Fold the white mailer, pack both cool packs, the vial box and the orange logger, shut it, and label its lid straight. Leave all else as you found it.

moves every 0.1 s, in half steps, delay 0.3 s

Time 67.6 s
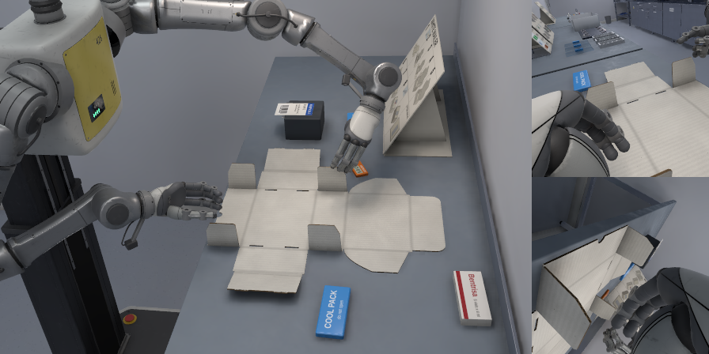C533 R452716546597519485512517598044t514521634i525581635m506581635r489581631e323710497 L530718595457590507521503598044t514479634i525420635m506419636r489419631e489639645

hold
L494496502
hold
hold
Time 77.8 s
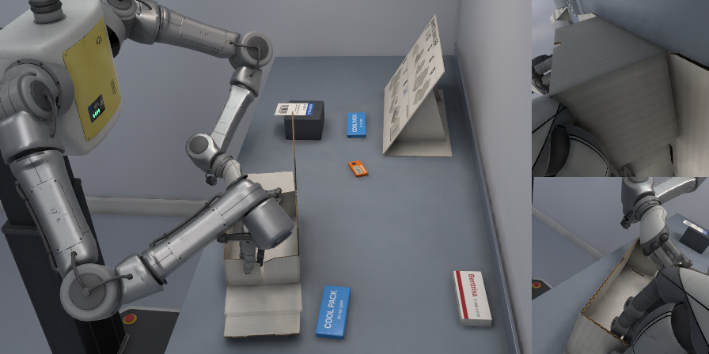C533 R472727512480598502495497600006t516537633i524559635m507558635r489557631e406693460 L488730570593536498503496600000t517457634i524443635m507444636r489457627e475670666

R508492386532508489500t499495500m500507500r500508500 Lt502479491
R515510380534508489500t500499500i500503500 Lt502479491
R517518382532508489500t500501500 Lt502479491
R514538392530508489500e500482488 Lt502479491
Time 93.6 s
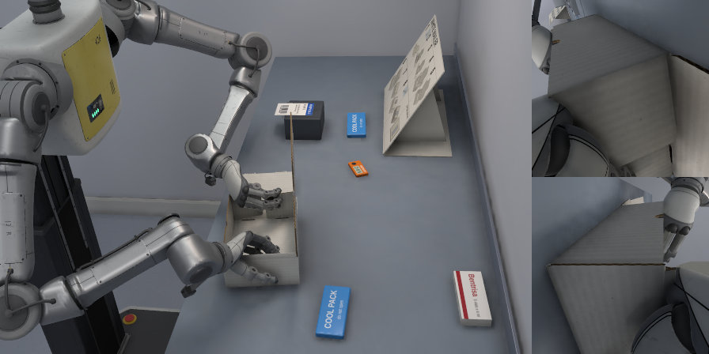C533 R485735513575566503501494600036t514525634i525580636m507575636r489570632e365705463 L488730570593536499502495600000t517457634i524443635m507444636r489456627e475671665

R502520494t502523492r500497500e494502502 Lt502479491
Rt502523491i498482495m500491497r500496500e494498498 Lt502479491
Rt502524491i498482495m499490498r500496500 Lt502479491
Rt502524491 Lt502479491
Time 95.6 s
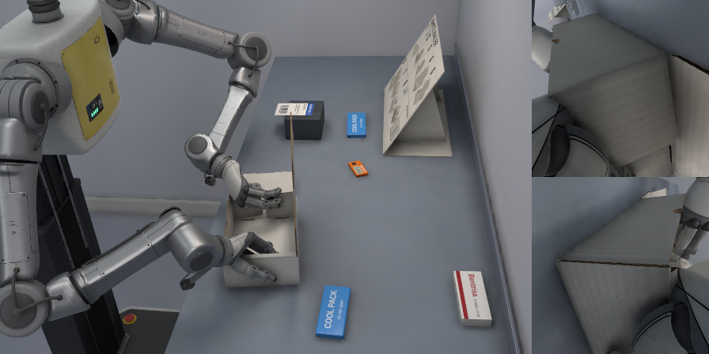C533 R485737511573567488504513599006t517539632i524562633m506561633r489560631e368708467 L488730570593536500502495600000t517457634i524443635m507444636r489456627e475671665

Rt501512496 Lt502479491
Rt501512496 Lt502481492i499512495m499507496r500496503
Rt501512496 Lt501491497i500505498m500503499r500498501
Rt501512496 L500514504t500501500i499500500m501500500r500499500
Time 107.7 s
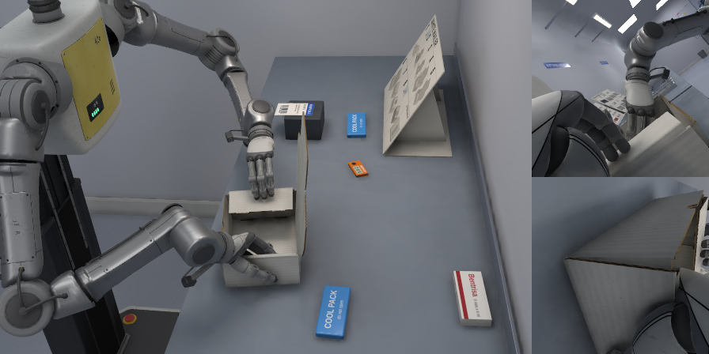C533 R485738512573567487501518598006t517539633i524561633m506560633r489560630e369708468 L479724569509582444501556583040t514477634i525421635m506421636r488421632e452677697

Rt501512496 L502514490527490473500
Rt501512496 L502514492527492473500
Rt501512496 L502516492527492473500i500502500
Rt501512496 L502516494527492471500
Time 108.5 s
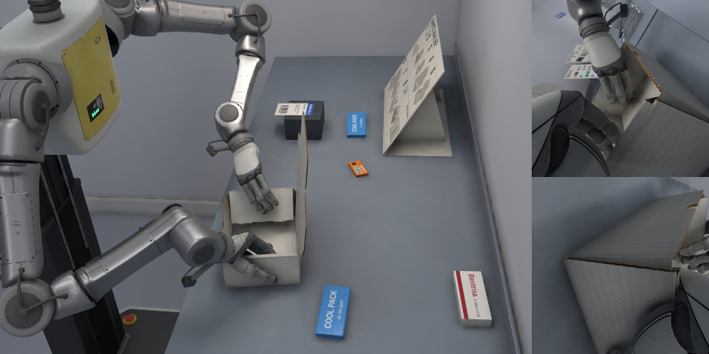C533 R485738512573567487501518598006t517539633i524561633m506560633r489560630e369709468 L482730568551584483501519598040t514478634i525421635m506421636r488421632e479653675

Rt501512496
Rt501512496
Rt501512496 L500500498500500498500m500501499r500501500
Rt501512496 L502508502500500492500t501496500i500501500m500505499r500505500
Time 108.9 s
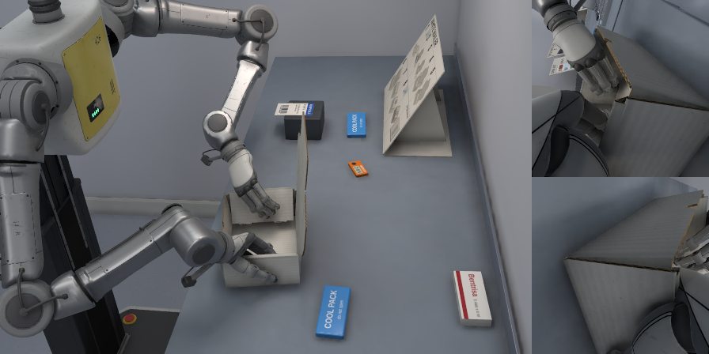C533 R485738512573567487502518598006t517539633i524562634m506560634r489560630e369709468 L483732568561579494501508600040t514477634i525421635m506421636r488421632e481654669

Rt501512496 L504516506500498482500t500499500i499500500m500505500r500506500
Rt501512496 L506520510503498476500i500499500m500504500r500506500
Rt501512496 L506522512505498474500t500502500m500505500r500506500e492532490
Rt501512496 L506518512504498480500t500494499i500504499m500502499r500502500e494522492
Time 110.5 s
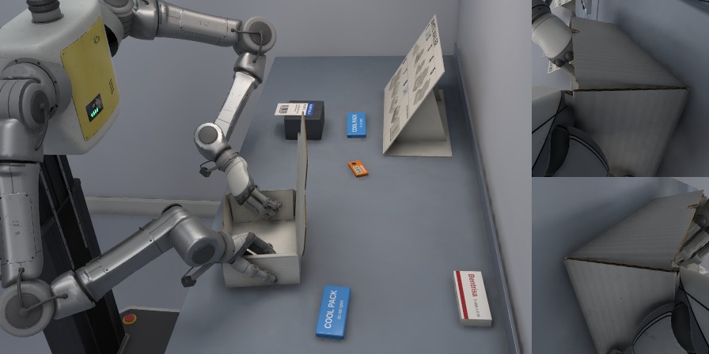C533 R485738512573567486502518598006t517539633i524562634m506560634r489560630e369709468 L485735571575567500498502600013t517463632i525433634m506434634r488434632e480660665

Rt501512496 L506522506t502479492i499510497m499506497
Rt501512496 L506526506498506492500t501482494i499508498m499505498
Rt501512496 L506530506506506492500t501484494i499507498
Rt501512496 L506532504514506492500t501485495i499505498m500504499
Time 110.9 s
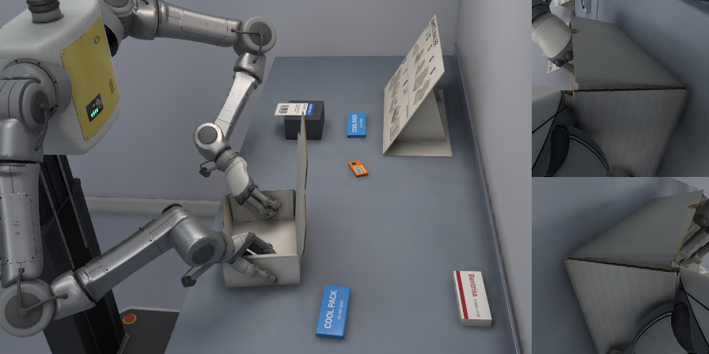C533 R485738512573567486502518598006t517539633i524562634m506560634r489560630e369709468 L485735571575566500498502600012t517462632i525433634m507435634r488435632e480660665

Rt501512496 L506532502518506490500t501487496
Rt501512496 L506528500522506488500t501486496i500502500m500502500r500501500e511500462
Rt501512496 L506524502520506488500t501486496r500503500
Rt501512496 Lt501487496
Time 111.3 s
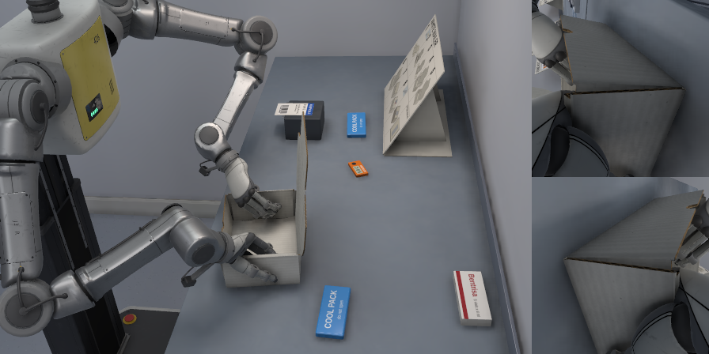C533 R485738512573566487502518598006t517539633i524562634m506560634r489560630e369708468 L484737571573568507499491600008t517462632i524438632m506438633r488435632e482658661

Rt501512496 Lt501487496
Rt501512496 Lt501487497
Rt501512496 Lt501488497
R500516500t501512496 L504516502t501488496
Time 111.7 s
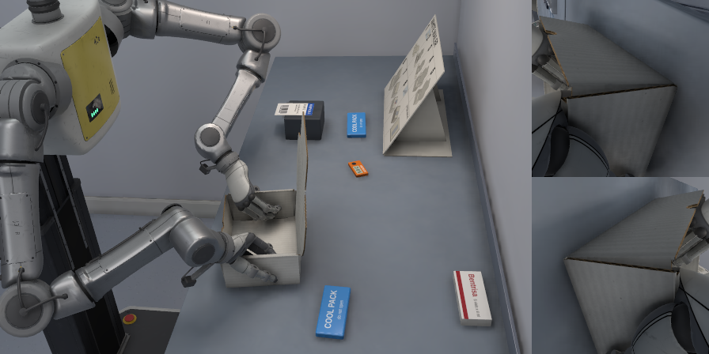C533 R485738512573567486502518598006t517539633i524562634m506560634r489560630e369709468 L484737571573567511501483598007t517461632i524437633m506439634r488437632e484656657

R498508502t501512496 L500506500t501488496
R502504506t501512496 L504504502t501488496
R506504510502500490500t501512496 L512504506498504488500t501488496
R516504520502504490500t501512496 L530504517498508488500t501488496
R529506531500506492500t501512496 L549504527498510490500t501488496
R539506541500508492500t501512496i499497499 L565506535498514492500t501488496e497470542
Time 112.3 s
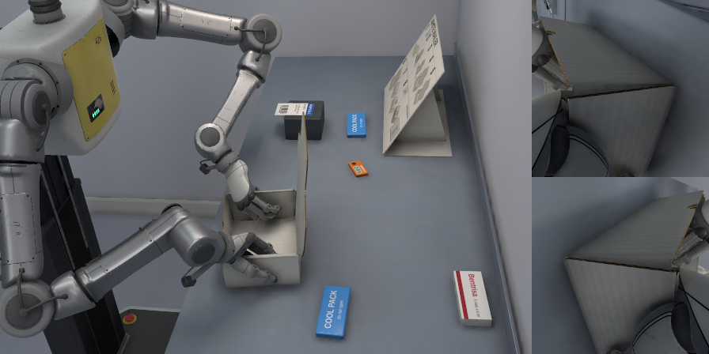C533 R485738512574566487502518598006t517539633i524562634m506560634r489560630e368709468 L484737571574567511501482598007t517461633i524437633m506439634r488438632e484656657

R543506545500510492500t501512496 L573506540498516492500t501489496e495468546
R543506545500512492500t501513496 L573506538498516492500t501489496e491476548
R539506541500512492500t501513496i500497499 L567506535498516492500t501489496e489482546
R531506535498508492500t501513496 L555506529498514492500t501488496
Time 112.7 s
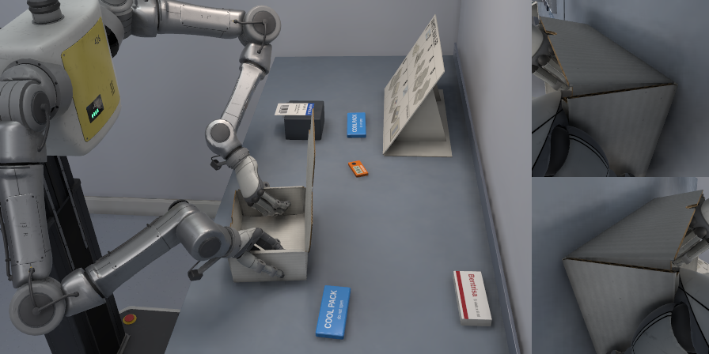C533 R490737516573566483507518598006t517539633i524561634m506560634r489560630e373713475 L492737575575566508505482598007t517461633i524437633m506439634r488438632e484650663

R521506526498506492500t501513496 L540506521498510492500t501488496
R512506516t501513496 L524506513t501489496
R506506510t501513496 Lt500489496
Rt501513496 Lt500489496
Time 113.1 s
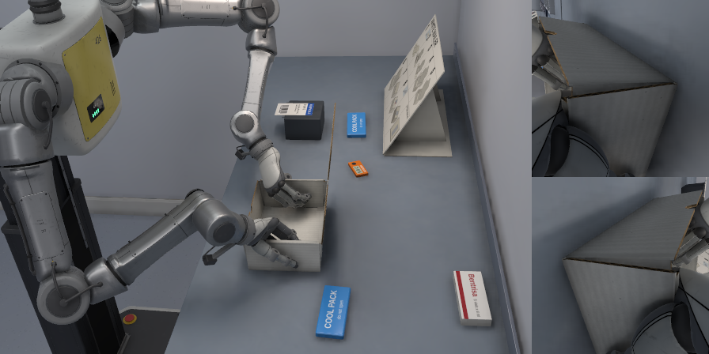C533 R498737523572566477515518597006t517538633i524561634m506560634r489560630e381718486 L505737581575566502514482597007t517461633i524437633m506439634r488438632e483643671

Rt501513496 Lt500489496
Rt501512496 Lt500490496
R502504502504498492500t500506498i500499500 L508504500492504494500t500495499i500501500
R504504498512498492500t500500499i500501500m500501500 L512504500484504498500t500500501i500499500m500499500
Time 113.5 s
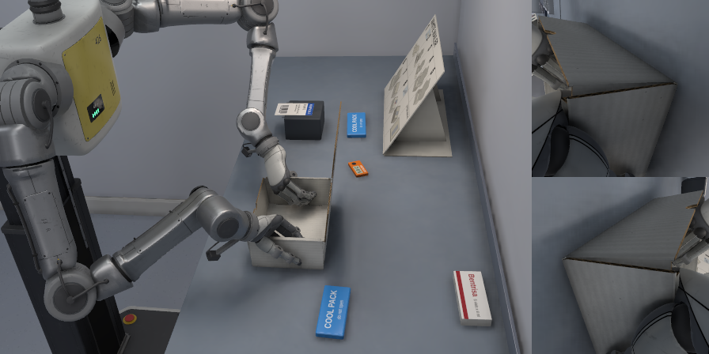C533 R499737524571566476517518597006t517538633i524561633m506560634r489560630e382718488 L508737583575566501515482597007t517461633i524437633m506439634r488438632e482643673

R504496496518498494500t500499500r500501500 L512498502480502502500t500501500r500499500
R500486494520498498500m500502500 L508486506480502504500i500499500m500499500
R496462494520498504500t500501500i500502500r500502500e509488476 L502462506482504510500t500500499i500499500m500499500r500498500
R492434498518498512500t500499500i500502500m500502500r500502500e529484473 L494436506486504516500t500501500i500499500m500499500r500498500
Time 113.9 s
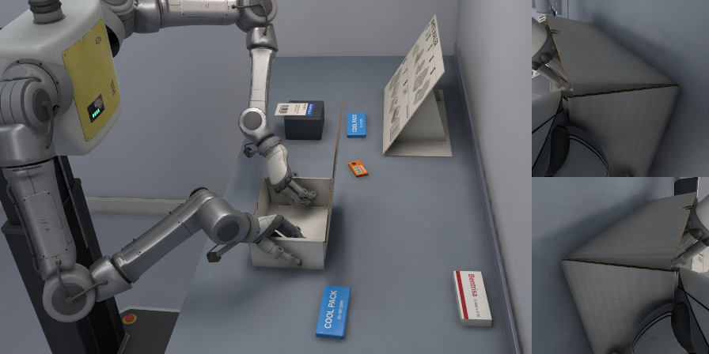C533 R500737525571567480517511598010t516535633i524562633m506561633r489560630e381718487 L509737583574567496515489598011t516463634i524435634m506437634r488437632e480645677

R486412500514498518500t499495500i500506500m500506500r500505500e547476467 L488414504492502522500t499505500i500494500m500495500r500494500
R484402498514498522500t498491500i500511501m500511500r500509500e557468461 L486404506493500526500t498511501i500488501m500489500r500488500
R488422480516510522500t498488501i500514502m500517501r500515500e543478475 L497422534491488526500t498514501i500482501m500487500r500487500
R493458456518530518500t498488500i501514501m500515501r500513501 L514456576488470522500t497516500i500482500m500484499r500489500
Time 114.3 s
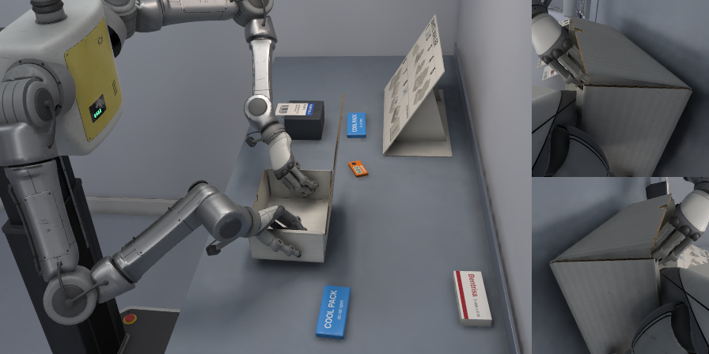C533 R499728524567574488516501599012t516536633i524564634m506564634r489563630e384716484 L509728583567573489516499599014t516464633i525433634m506435635r488435632e478642684

R495486446520542514500t498488500i501512500m500512501r500513501 L528486607488458520500t498513500i500488500m500483499r500488500
R493496448518548512500t498489500i500512500m500509500r500513501 L534496617486454518500t498511500i500492501m500488501r500487500e440502577
R491504446516548512500t498489500i500511500m500510500r500513500 L540500613486452516500t499509500i500493501m500492501r500487500
R489512440516548512500t498489500i500511500m500510500r500512500 L548504607488452516500t498509500i500491500m500493501r500489500
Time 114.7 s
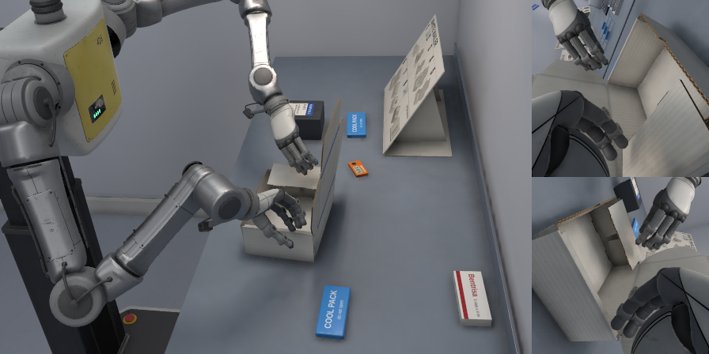C533 R496716518554583490530493595044t514522634i525581635m506582635r489578631e390713479 L509715594555583492502508600051t513482634i525412635m506417634r488420632e473628693

R491520434518548512500t498489500i500511500m500511500r500511500 L556506599490452518500t498510500i500490500m500491500r500489499
R497526436518548510500t498489500i500511500m500511500r500511500e489518542 L562508595488452518500t498510500i500490500m500490500r500489499
R509526444516548510500t498489500i500510500m500511500r500511500 L566510591488452516500t498509500i500492500m500491500r500490500
R521524456516548512500 L568514591488452516500
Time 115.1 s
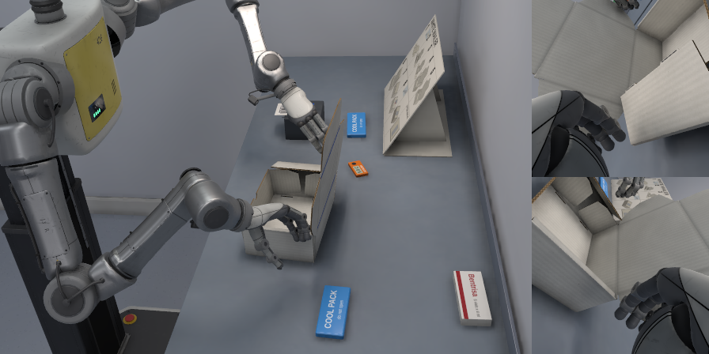C533 R494718504540590484565485575075t511506634i525598635m506596635r489597632e384717485 L520716620543590502462516591079t511496634i525399636m506402635r488402632e459628710

R531518467516548512500i500502500 L562516591488454516500i500499500
R539516475516548512500 L558516591490454516500i500501500e500496500
R544514481516548512500i500499500e557498537 L552518593490452516500e504494496
R546512483516548512500e556490519 L548520593490452516500e508498494
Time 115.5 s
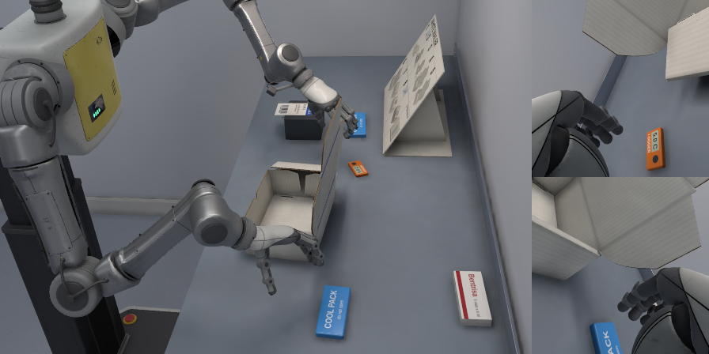C533 R497723495528595485585483550096t509495634i525608635m506607635r489607632e386719492 L532719638531595505435517574096t510505634i525391636m506393635r488392632e456628712

R546512483514548512500e556486505 L544524593490452516500e510502492
R548514485514548510500e554480495 L540526593490452516500e514502486
R550526487516546510500e550480489 L538538591490454516500e520512482
R550540487516544510500e550480497 L534552587490458514500e525526477
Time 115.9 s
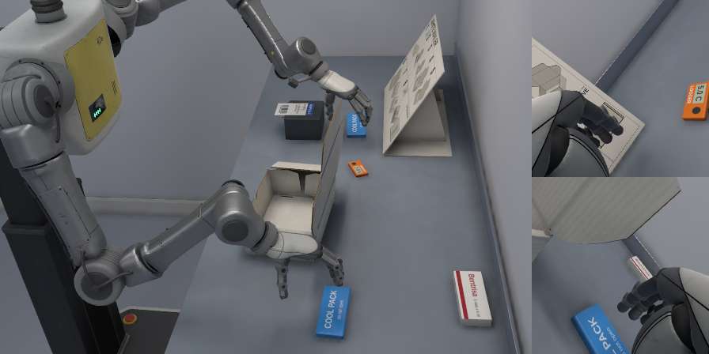C533 R506727491513599490598488516096t509495634i525607635m506607635r489608632e396719499 L543724658516599505412512545096t510505634i525393636m506393635r488392632e455628713

R536536491510534506500e536486503 L523548559494470510500
R516516496504516502500 L509522526
L498502502502496500500
hold
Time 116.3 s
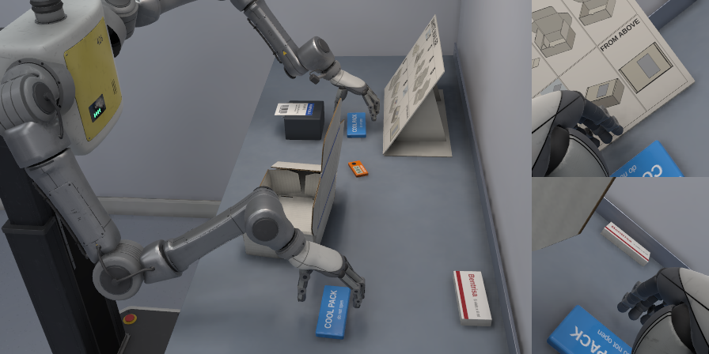C533 R516734489503600499598497483096t509495634i525607635m506607635r489608632e407715498 L551733677503600499401504515096t510505634i525393636m506393635r488392632e458630710

hold
hold
hold
R500498496
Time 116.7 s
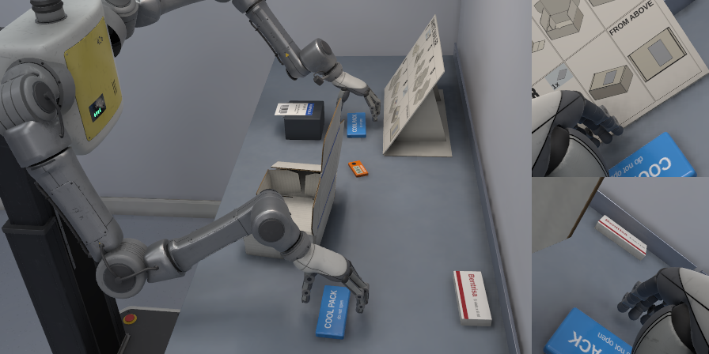C533 R516735489502600499598497479096t509495634i525607635m506607635r489608632e409714499 L551735678503600499401503511096t510505634i525393636m506393635r488392632e460631709

hold
hold
hold
hold
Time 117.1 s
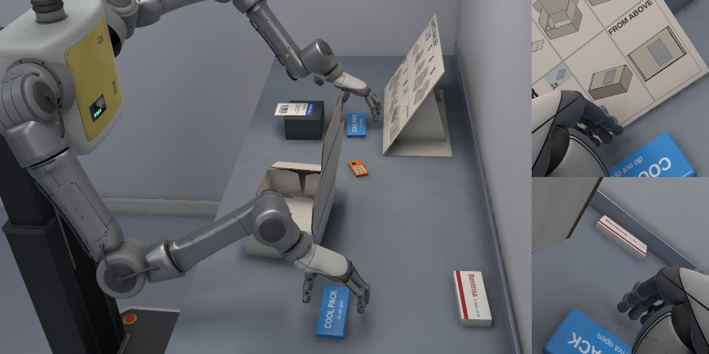C533 R517735488502600499598497479096t509495634i525607635m506607635r489608632e409714498 L551735678502600499401503511096t510505634i525393636m506393635r488392632e460631709

R498520500t500501500i500498500m500498500r500499500 L498518502i500501500m500502500r501501500
R498536500t501505500i500494500m500494500r500495500 L500536504500502500500t501496500i500504500m500505500r501505500
R498534500t501508500i500491500m500491500r500492500 L500532502t501493500i500508500m500508500r500508500
R498516500t502509500i500490500m500490500r500490500 L498516500t502491500i500510500m500510500r500510500
R496506498t502510500i500490500m500490500r500490500 Lt502490500i500510500m500511500r500510500
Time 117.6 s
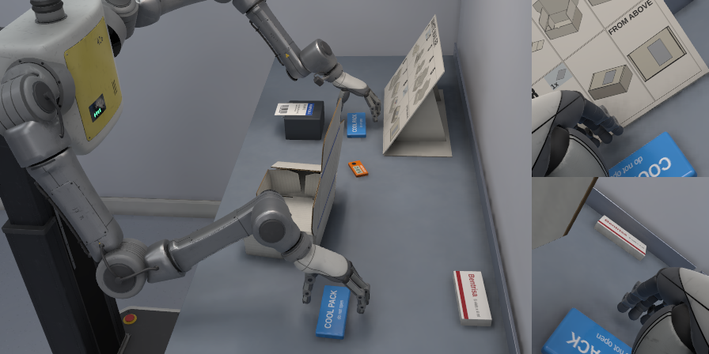C533 R517736488503600499598497479095t509495634i525606635m506607635r489607632e408714498 L551736679503600500401503511095t510505634i525393636m506393635r488392632e460632709

Rt502510500i500490500m500489500r500490500 Lt502490500i500510500m500511500r500510500
Rt502511500i500490500m500489500r500490500 Lt502489500i500510500m500511500r500510500
R500500500t502510500i500490500m500489500r500489500 Lt502490500i500510500m500510500r500511500
Rt502510500i500489500m500489500r500489500 Lt502489500i500510500m500503500r500511500
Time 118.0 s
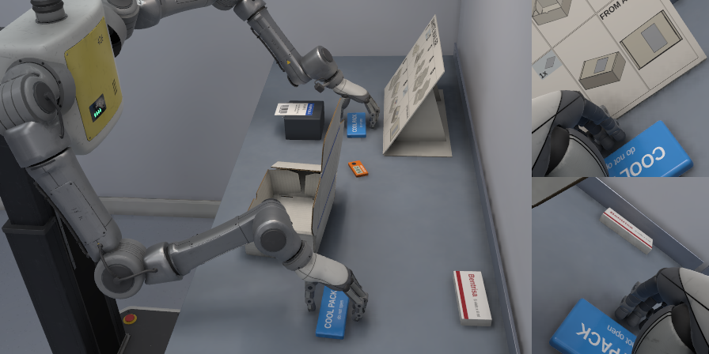C533 R517741489502600499598497479069t511507634i525592635m506593635r489594632e407715499 L551741679502600499401502512072t511494634i525406636m506407635r489405632e460637708

Rt500502500i500499500m500501500r500495500 Lt501494500i500511500m500497500r500511500
Rt501511499i499497499m500500499r500499500 Lt500496500i500501500m500502500r500501500
Rt501520498i499494499m500499499r500498499 L498498498t501487499i499504499m500505499r500502499
R498488498t501522497i499491499m500496499 L496488498t502478498i499508498m500508499r500503499
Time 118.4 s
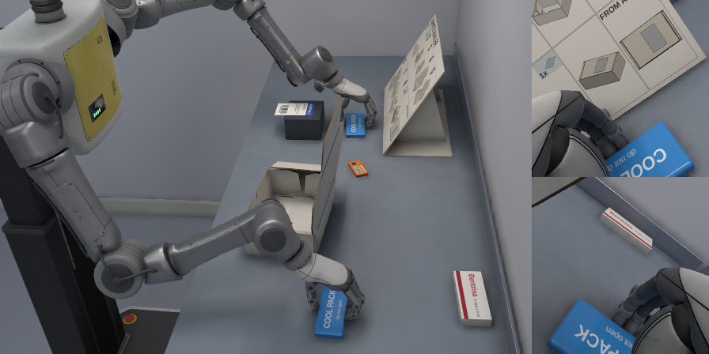C533 R517741489502600499598498479054t512513634i525583636m506583636r489583632e407715499 L551741679502600499401502512056t512488634i525417636m506416636r489417632e460636708

R498474498t502522497i499488499m500493499 L498474498t501478497i499510498r500503499
R498454498t501521497i499487498m500492499 L498454500t502477497i500512498m500508499
R496442498t501521497 L496440500t501477497
R496456498t501522497r500497500 L496456498t501478497
